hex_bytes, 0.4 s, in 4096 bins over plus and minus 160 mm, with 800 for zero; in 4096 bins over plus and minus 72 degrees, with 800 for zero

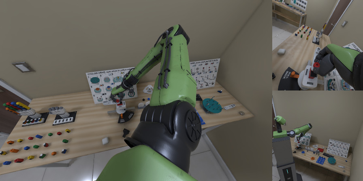R -137 563 377, -5 99 -14, -100 -5 3, 17, tips 15 31 123, 24 63 126, 7 64 125, -10 42 57. Base. Head -58 50. Camera 757, 0 77 64, 100 0 0

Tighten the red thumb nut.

800800800800800800C457D974982881688B81E80287F81980080080E800800800800800
